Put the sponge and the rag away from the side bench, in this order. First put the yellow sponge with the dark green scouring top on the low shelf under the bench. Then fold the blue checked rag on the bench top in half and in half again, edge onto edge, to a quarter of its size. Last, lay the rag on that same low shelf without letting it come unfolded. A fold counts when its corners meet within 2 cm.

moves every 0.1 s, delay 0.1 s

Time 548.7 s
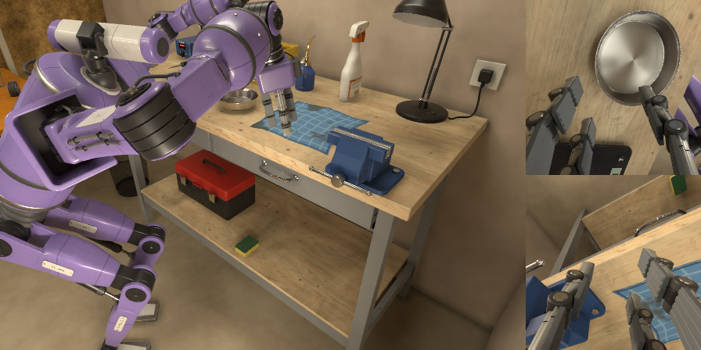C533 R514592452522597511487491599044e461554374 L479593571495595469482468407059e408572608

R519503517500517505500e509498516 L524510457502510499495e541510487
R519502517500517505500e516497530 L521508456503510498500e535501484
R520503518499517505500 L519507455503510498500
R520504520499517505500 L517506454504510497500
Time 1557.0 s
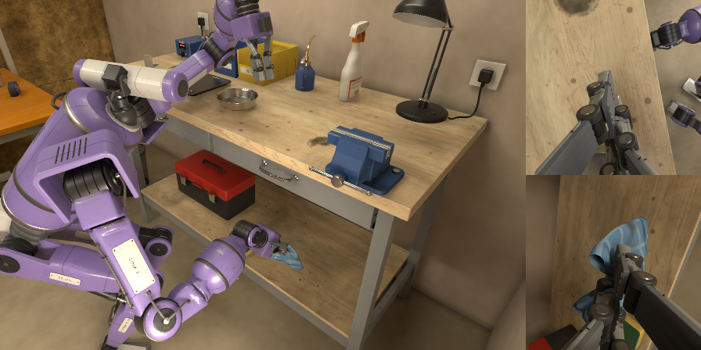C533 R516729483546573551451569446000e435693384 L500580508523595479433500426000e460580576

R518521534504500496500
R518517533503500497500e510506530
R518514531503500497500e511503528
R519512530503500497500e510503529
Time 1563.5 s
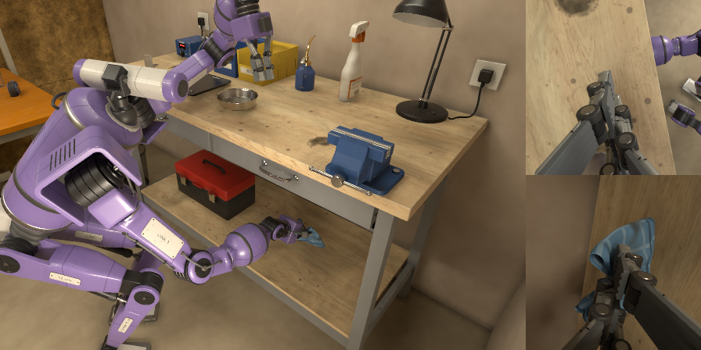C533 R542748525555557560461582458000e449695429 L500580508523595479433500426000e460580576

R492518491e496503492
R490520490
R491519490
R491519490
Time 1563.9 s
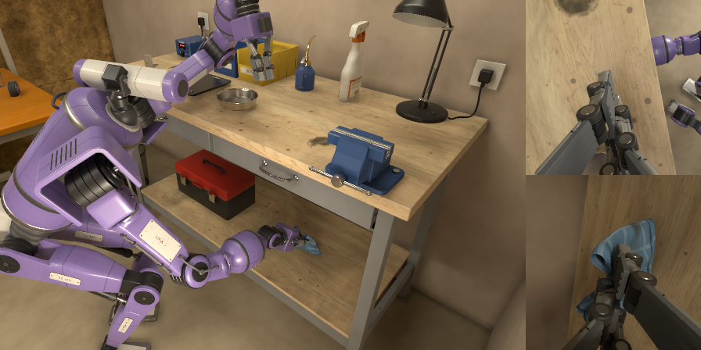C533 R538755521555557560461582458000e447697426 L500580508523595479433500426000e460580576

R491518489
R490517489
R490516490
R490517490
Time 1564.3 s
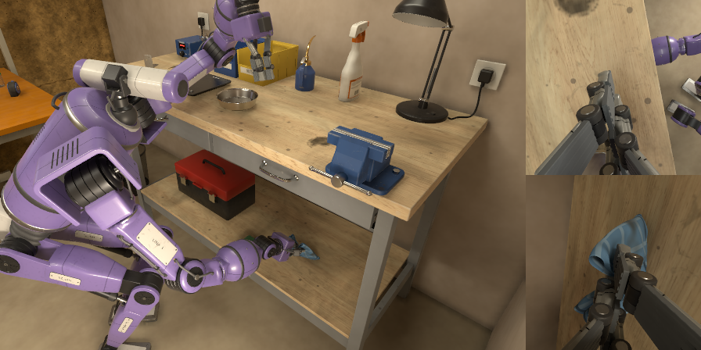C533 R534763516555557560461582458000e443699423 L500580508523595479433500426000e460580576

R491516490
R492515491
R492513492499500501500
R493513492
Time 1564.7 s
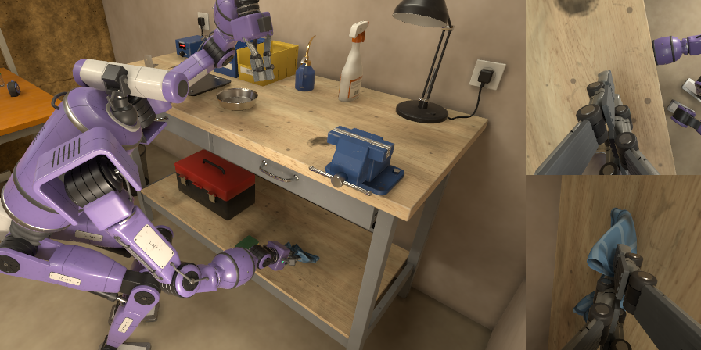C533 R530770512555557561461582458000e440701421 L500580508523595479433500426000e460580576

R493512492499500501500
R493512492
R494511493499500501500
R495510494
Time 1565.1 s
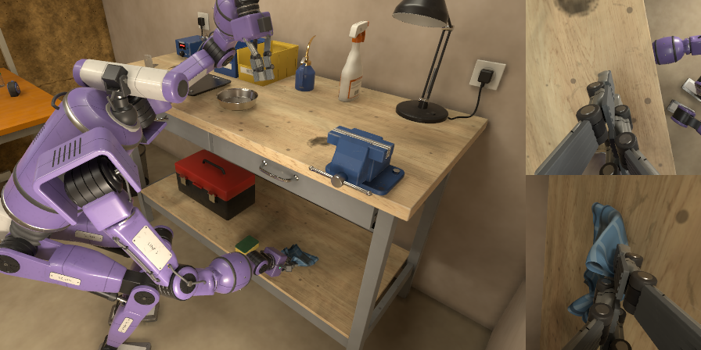C533 R527776509555559560460581457000e439701420 L500580508523595479433500426000e460580576

R496507496
hold
hold
R500500500
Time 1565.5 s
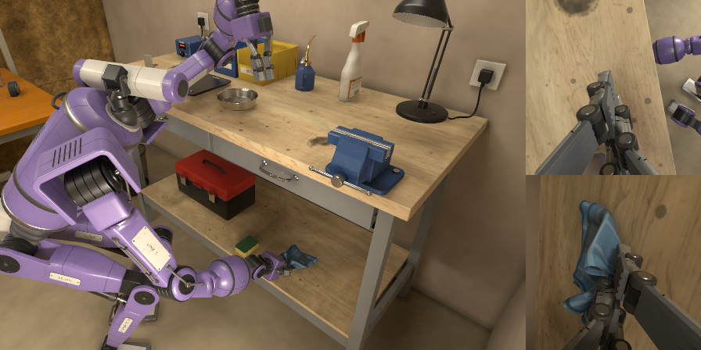C533 R525779507554560559459580456000e438702419 L500580508523595479433500426000e460580576

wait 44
R499502499
R498503498499500500512
R499501498499500501500
R501496501498500502528
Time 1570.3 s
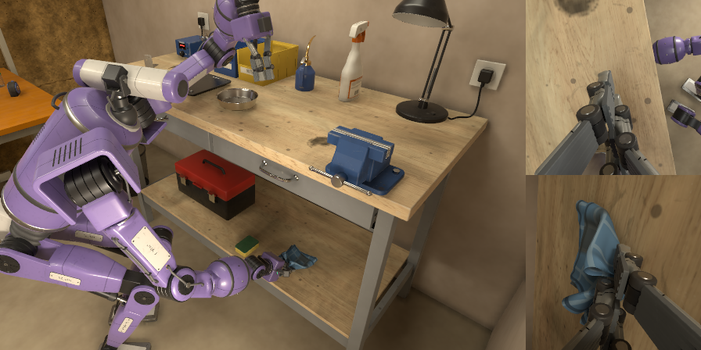C533 R524780506554560559459580455000e437702419 L500580508523595479433500426000e460580576

R503493503495500504500
R503492505493500507540
R505492506491500508540
R506494506490500509537
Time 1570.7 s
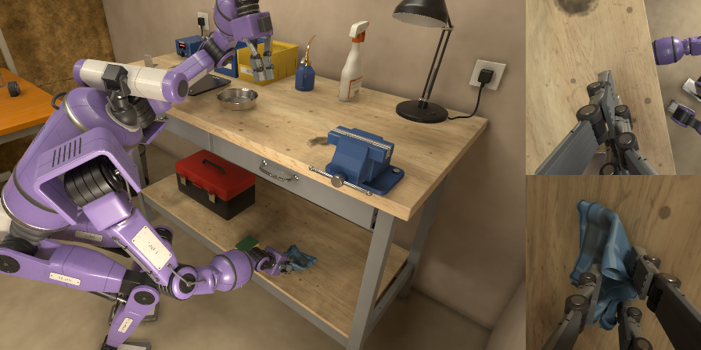C533 R526777507549569553453572449033e438701421 L500580508523595479433500426000e460580576

R507496507490500510500
R507497507490500509516
R506499508491500508500
R506500507492500508509
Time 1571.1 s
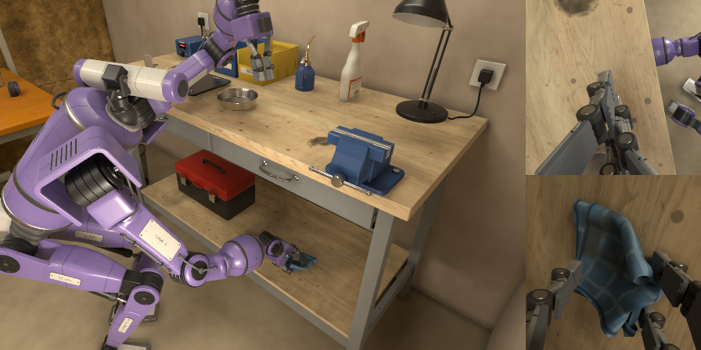C533 R529775511539582542445557439071e446697428 L500580508523595479433500426000e460580576

R505500505493500506500
R503500503495500504500
hold
hold
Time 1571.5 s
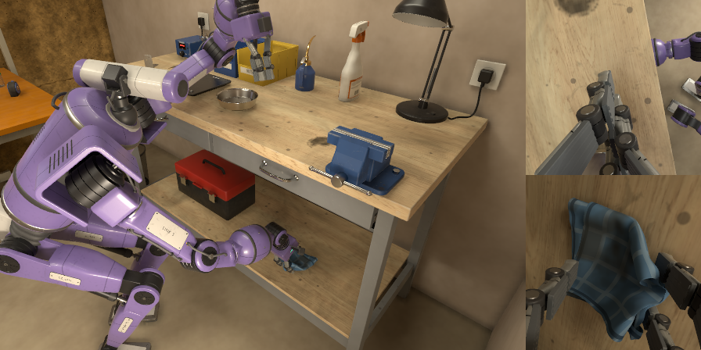C533 R531775513532588535440547435076e453692437 L500580508523595479433500426000e460580576

hold
hold
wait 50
R499500499
R497500498
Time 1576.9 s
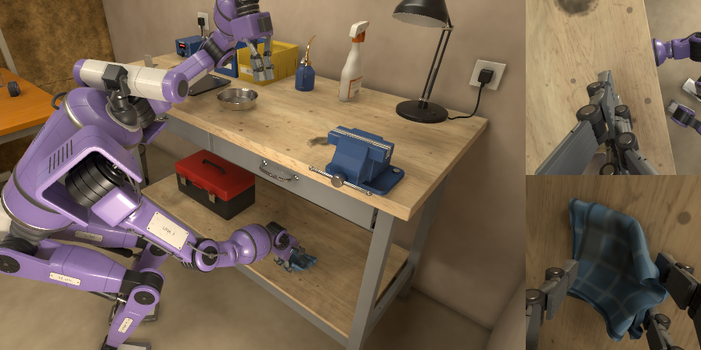C533 R530775512532588535440547435076e453692437 L500580508523595479433500426000e460580576

R496500496
R496500495
R496500495
R495500494
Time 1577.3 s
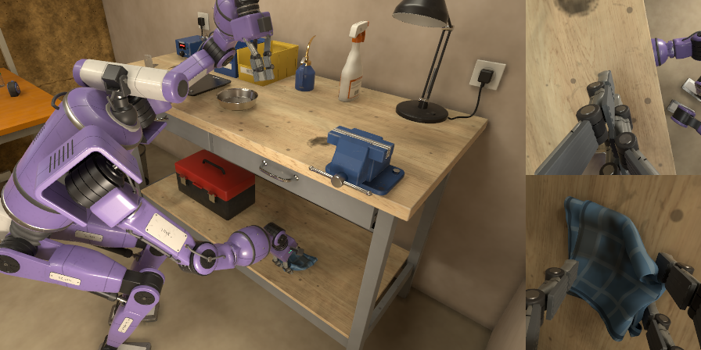C533 R529775511532588535440547435076e452693434 L500580508523595479433500426000e460580576

R496500495
R497501497
R499500499
hold
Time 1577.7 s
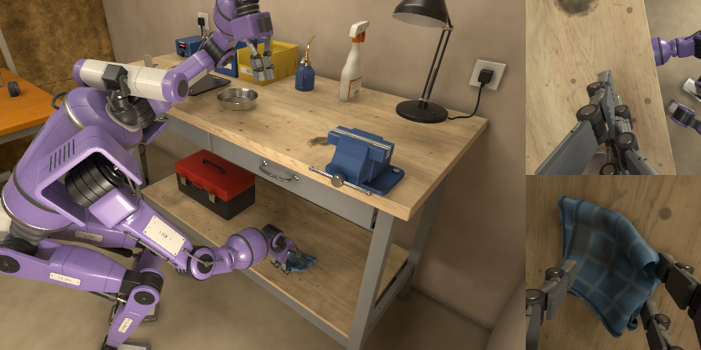C533 R527775509532588535440547435076e450695432 L500580508523595479433500426000e460580576

hold
hold
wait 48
R498500498
R496500496
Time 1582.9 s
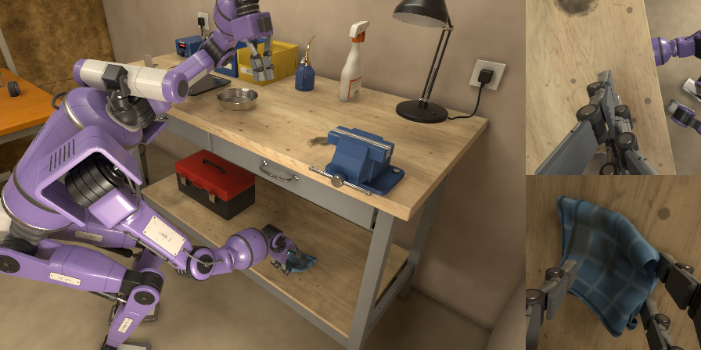C533 R527775509532588535440547435076e450695431 L500580508523595479433500426000e460580576

R495500495
R495500494
R494500493
R494501493
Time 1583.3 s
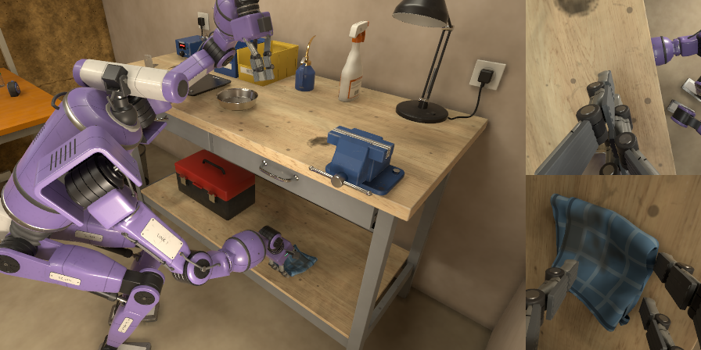C533 R525775506532588535440547435076e448696428 L500580508523595479433500426000e460580576

R494501495
R496500496
hold
hold
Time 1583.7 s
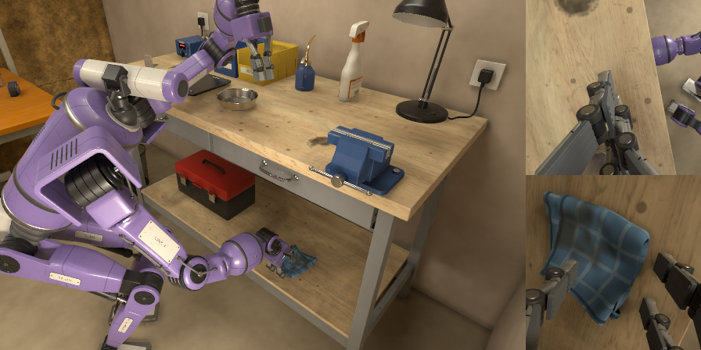C533 R523775504532588535440547435076e446697425 L500580508523595479433500426000e460580576

hold
R500500500
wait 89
R500495499
R499488499
R497483503
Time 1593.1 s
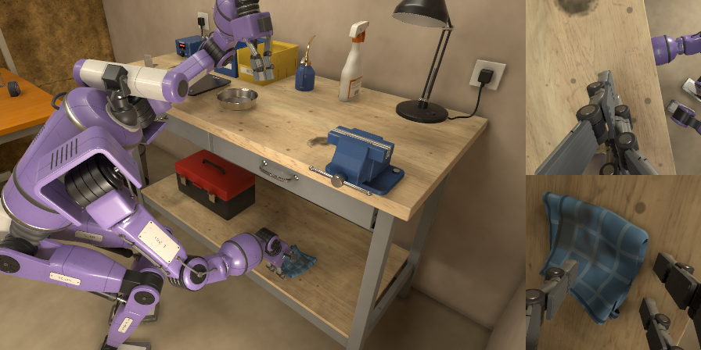C533 R523774504532588535440547435076e446697424 L500580508523595479433500426000e460580576

R495481509501500499500
R492485518503500498500
R488491527504500497500
R486493532504500496500
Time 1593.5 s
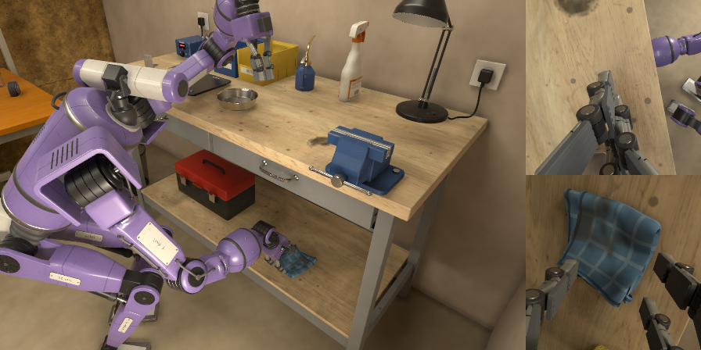C533 R520767508533587537441549436076e445698423 L500580508523595479433500426000e460580576

R486493532504500496500
R488495526503500497500
R492497519503500498500e498500506
R496498510e502499501
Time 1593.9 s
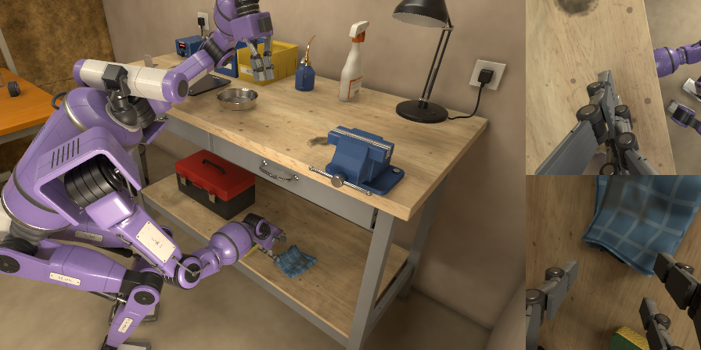C533 R514764521538583541444556439076e440701430 L500580508523595479433500426000e460580576

Re501499499
hold
hold
hold
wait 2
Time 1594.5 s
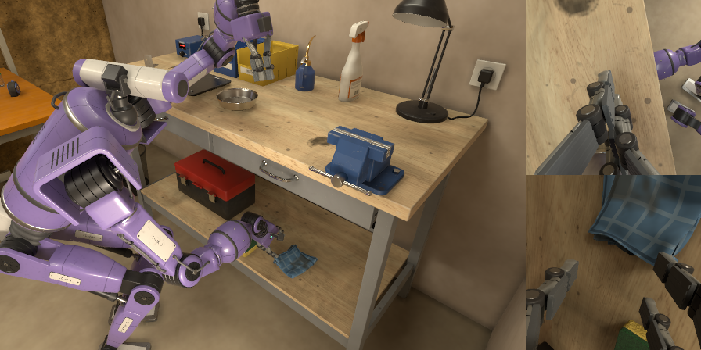C533 R513764524538582543444557440076e440700430 L500580508523595479433500426000e460580576

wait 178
R499501495498500501489
R498502489496500503471
R497502484495500504500
R496503480494500506460
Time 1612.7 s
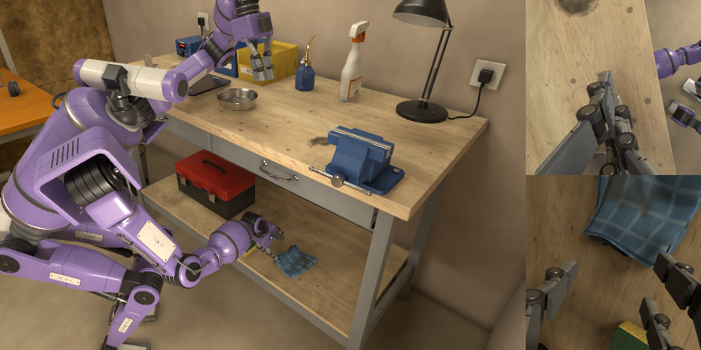C533 R513764521536584540443554438076e441700429 L500580508523595479433500426000e460580576

R495504479493500507460e512494488
R496504479493500506460e517491486
R495504478493500506466e513492488
R495504478493499507475
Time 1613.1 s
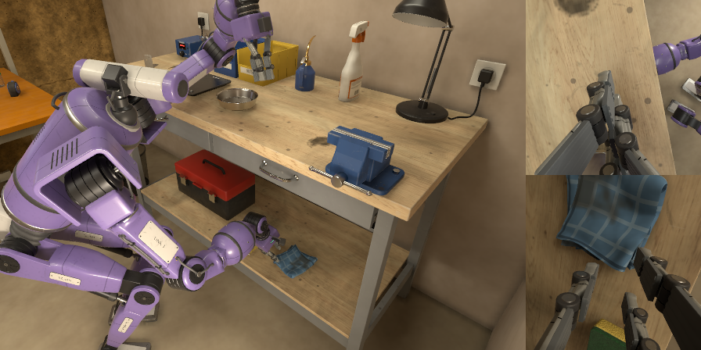C533 R511766512529590532439543434025e445698424 L500580508523595479433500426000e460580576

R496503482494500506500
R498502487496500504500
R499501494
R500500498499500501500
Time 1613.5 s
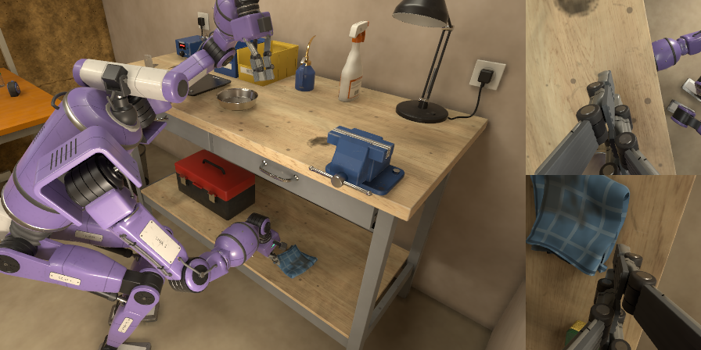C533 R509767504521595524436532430000e448696421 L500580508523595479433500426000e460580576

hold
R500500500
hold
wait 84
R505502505
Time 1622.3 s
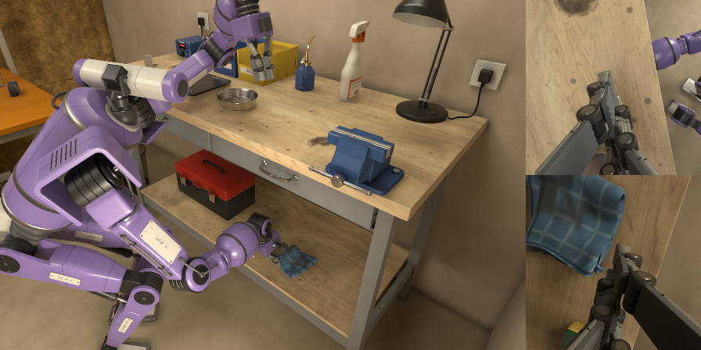C533 R509767504521595523436531430000e448696421 L500580508523595479433500426000e460580576

R511505511
R516507517e517488520
R519508519e521485524
R519508518
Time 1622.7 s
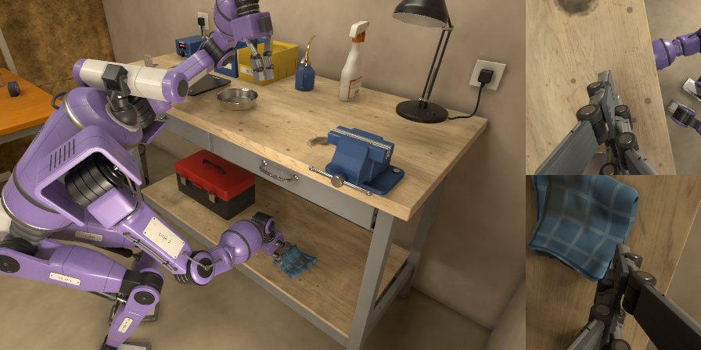C533 R513769508520595523436531430000e452693427 L500580508523595479433500426000e460580576

R515510514
R508510507
R502510501
R498509498
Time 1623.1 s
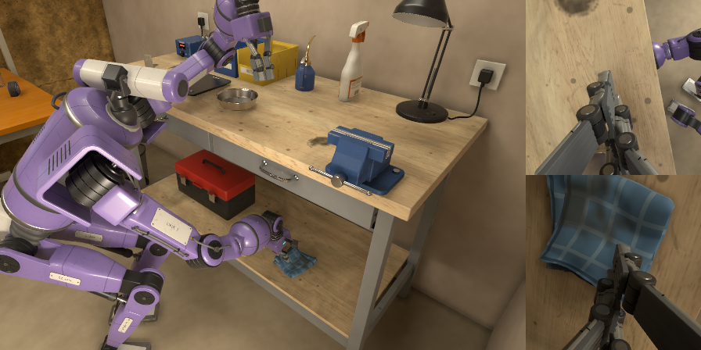C533 R520773514520595523436531430000e457689437 L500580508523595479433500426000e460580576

R497508497
R497507497
R497506497
R497506497
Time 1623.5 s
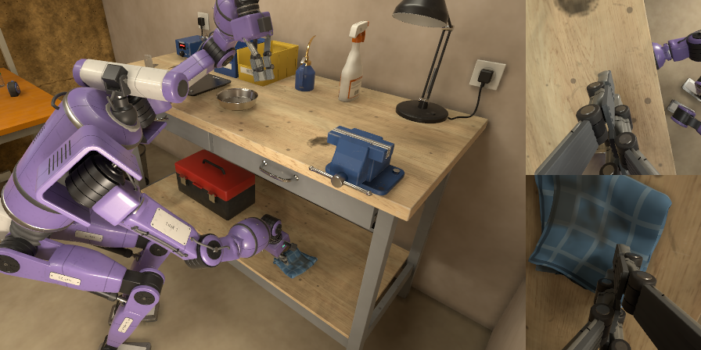C533 R519777513520595523436531430000e455690438 L500580508523595479433500426000e460580576

R497505496
R497505496
R497505497
R497505497
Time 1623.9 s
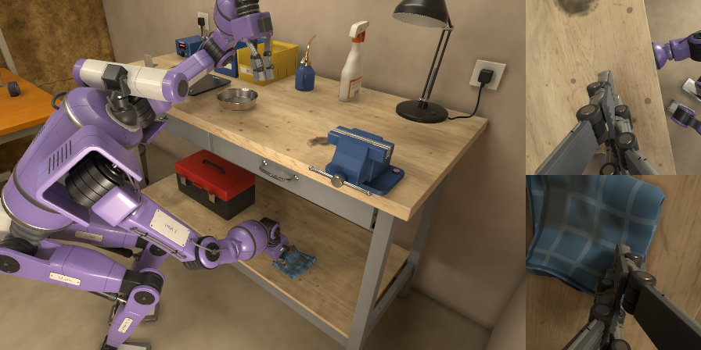C533 R518779512521595523436531430000e454691437 L500580508523595479433500426000e460580576

R497505497
R498504497
R499503498
R499503499
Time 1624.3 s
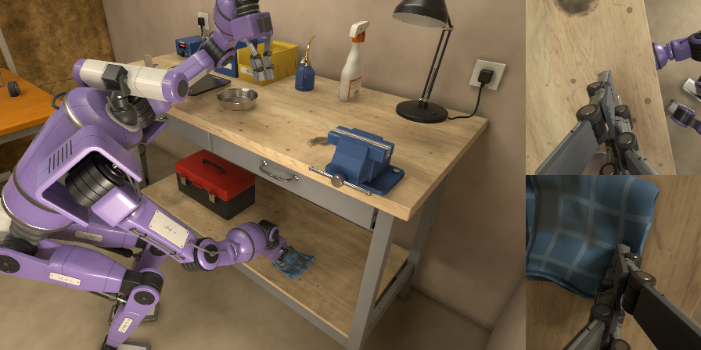C533 R516781510521595523436531430000e453692436 L500580508523595479433500426000e460580576

hold
R499502499
hold
hold
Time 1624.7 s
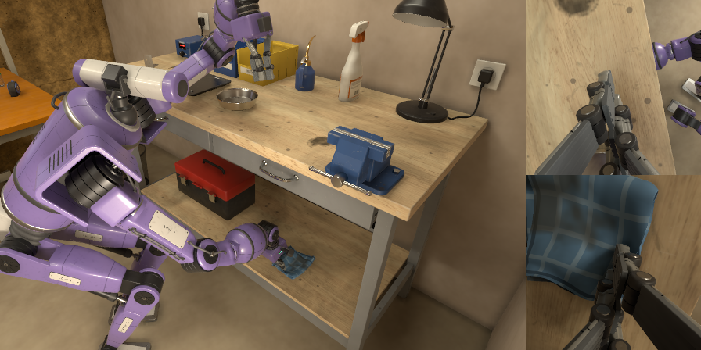C533 R516781510521595523436531430000e453692435 L500580508523595479433500426000e460580576

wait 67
R499502499
R499502498
R498502497
R497502497
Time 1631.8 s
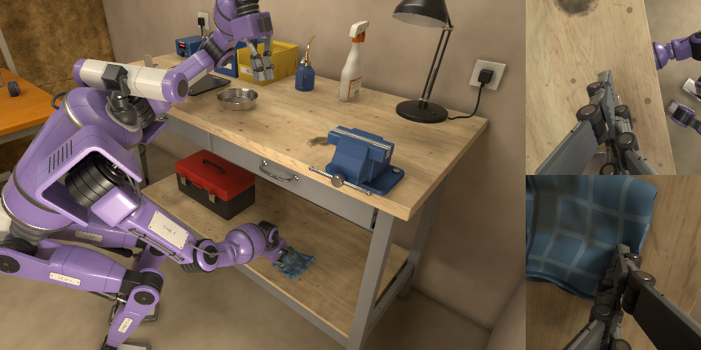C533 R516781510521595523436531430000e453692435 L500580508523595479433500426000e460580576

R497502497
R497501498
R498497499
R499491500
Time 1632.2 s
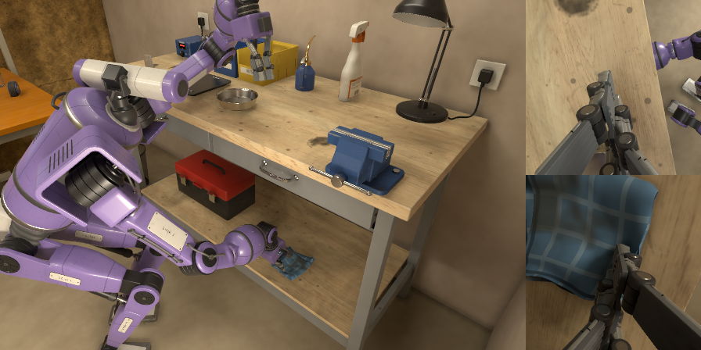C533 R515781509521595523436531430000e453693433 L500580508523595479433500426000e460580576

R500485501
R499481503501500499500
R495479510504500496500
R491479518506500494500
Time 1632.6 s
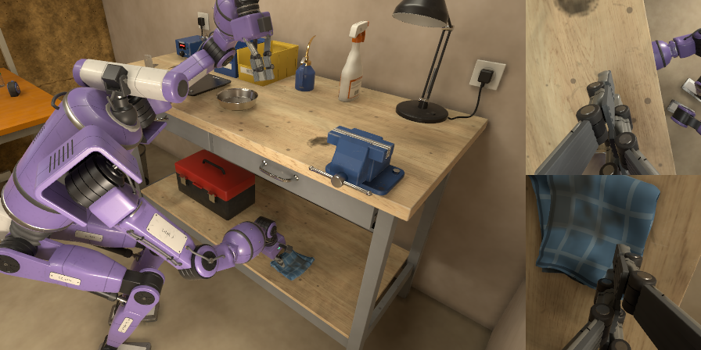C533 R514774510522594525436533430000e453693430 L500580508523595479433500426000e460580576

R488481525509500492500
R486482528510500491500
R487486524509500492500
R491490519507500494500
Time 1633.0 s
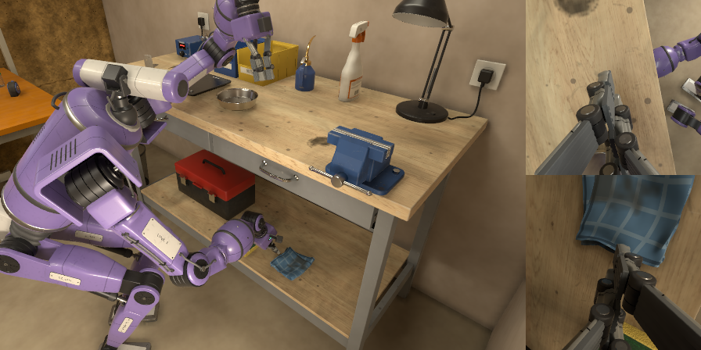C533 R509766521533587536441549436000e447697427 L500580508523595479433500426000e460580576

R495495510
hold
hold
hold
hold
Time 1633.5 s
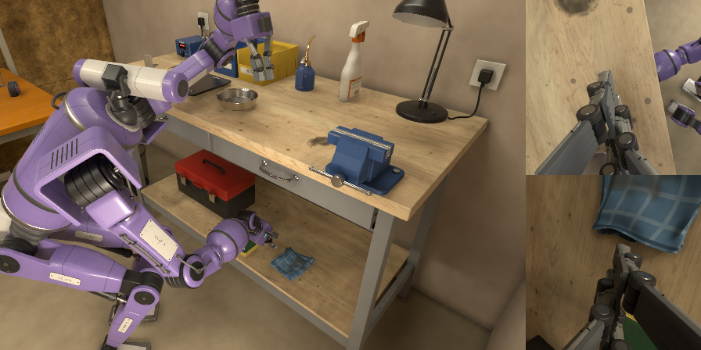C533 R507764524536584540443554438000e443699427 L500580508523595479433500426000e460580576

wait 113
R500501494499500501500
R499503487497500502500
R499504480496500504500
R499505475495500505500e508495486
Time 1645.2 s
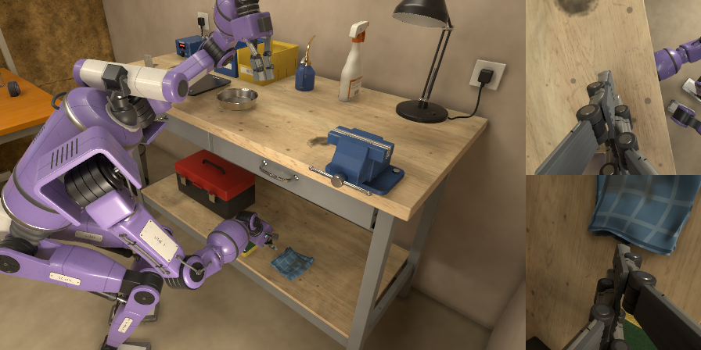C533 R507764521535585538442552437000e444699425 L500580508523595479433500426000e460580576

R499505473494500506500e509494486
R498505474493500506500
R498505474493500506500
R499505474494500506500
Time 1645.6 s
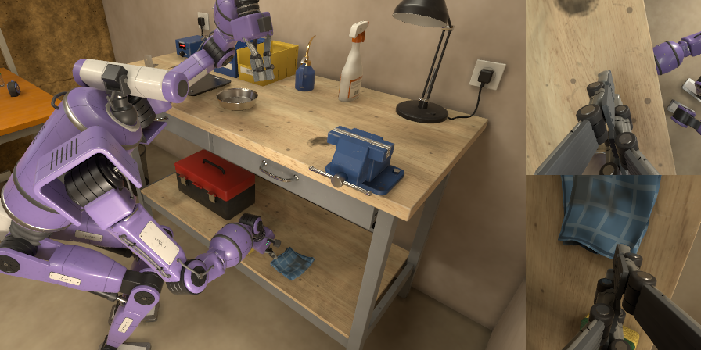C533 R506766510528591531438541433000e446697420 L500580508523595479433500426000e460580576

R499504479495500505500
R499504484496500503500
R499502492498500502500
hold
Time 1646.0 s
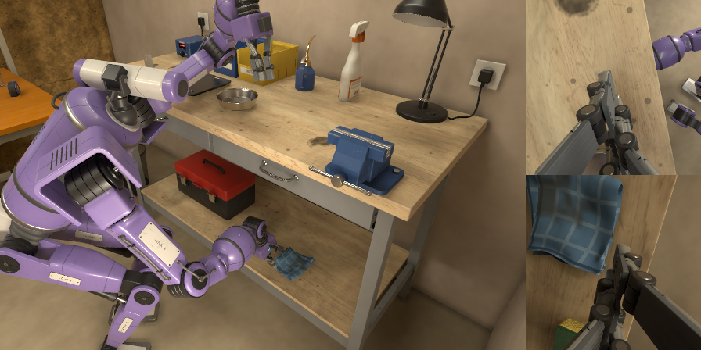C533 R506768501522595524436532430000e448696416 L500580508523595479433500426000e460580576

hold
hold
hold
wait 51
R506502505
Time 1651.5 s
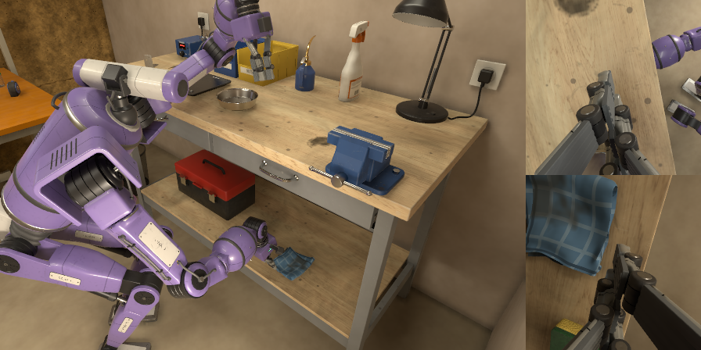C533 R506768500521595523436531430000e448696416 L500580508523595479433500426000e460580576

R512505511
R517507517
R520509520
R519509519
